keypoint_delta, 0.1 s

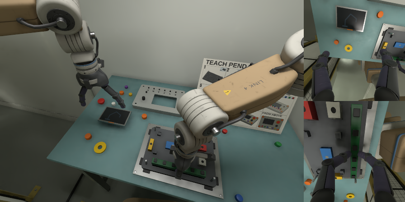R 96 507 161, 0 100 0, -24 0 -97, 14, tips 0 -15 145, 0 15 146. L -181 354 326, 0 100 0, 100 0 -7, 126, tips 0 75 146, 0 -74 147. Base. Camera 564, 0 72 69, 100 0 0

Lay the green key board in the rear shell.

R502500500497500487504500513t500519491i500473487 L500500500500500500500500500 B500500500
